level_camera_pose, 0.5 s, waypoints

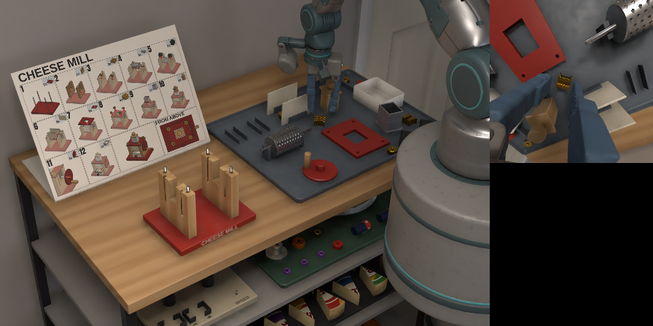R 186 1106 1763, 0 100 0, -99 0 16, 34. Base. Camera 1165, 0 59 81, 100 -1 0
R546777691500600500401500516034 B500500500

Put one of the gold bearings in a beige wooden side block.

R547788691
